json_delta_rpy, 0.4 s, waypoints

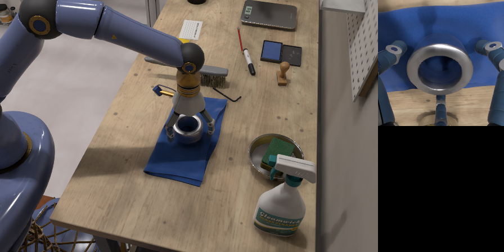R 244 -504 938, 0 0 -100, 80 -60 0, 109, tips 0 -63 146, 54 31 147, -54 31 147. Camera -402 -661 1723, 63 15 -76, 24 -97 1

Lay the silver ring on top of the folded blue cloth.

{"arm": {"position": {"x": 0.0, "y": -0.1, "z": 10.3}, "grip": 0.78, "thumb": {"thumb_x": 0.0, "thumb_y": -0.5, "thumb_z": -0.1}, "index": {"index_x": 1.3, "index_y": 0.7, "index_z": -0.1}, "middle": {"middle_x": -1.1, "middle_y": 0.8, "middle_z": -0.1}}}
